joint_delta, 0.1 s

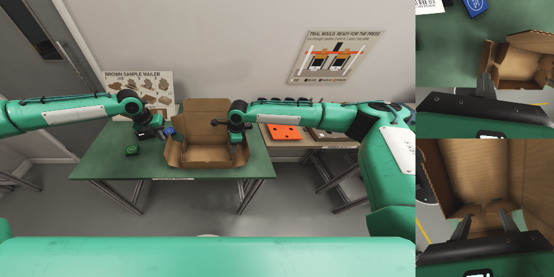R joints 87 33 -100 102 84 -79 -22, 563 -116 83, 2 -1 -100, 100 4 1, 60. L joints 98 54 -105 113 94 -64 60, 553 208 152, 11 -26 -96, 2 -97 26, 0. Torso joints 687. Base. Head 0 48. Camera 132 1 616, 67 0 -74, 0 -100 0

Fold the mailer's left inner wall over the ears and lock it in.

R494499497496499504498501 L489526495454579490391500 T498 B500500500
